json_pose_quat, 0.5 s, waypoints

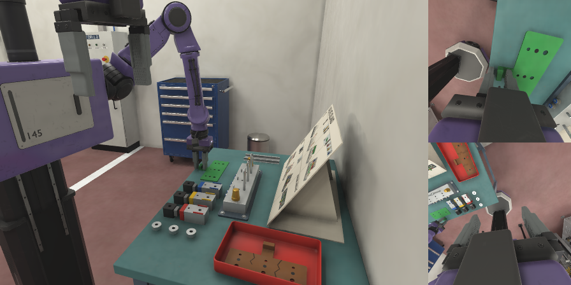R 478 -105 424, 0 0 -100, 0 -100 0, 94. L 276 438 17, 0 0 -100, 98 18 0, 26. Base. Camera 773 -366 468, -44 82 -35, 88 47 -2
{"right": {"position": [0.478, -0.105, 0.424], "rotation": [0.000, -1.000, 0.001, 0.000], "gripper": 0.094}, "left": {"position": [0.276, 0.438, 0.017], "rotation": [0.000, -0.639, -0.769, -0.001], "gripper": 0.026}, "base": [0.000, 0.000, 0.000]}

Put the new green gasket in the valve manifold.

{"left": {"position": [0.275, 0.438, 0.026], "gripper": 0.000}}
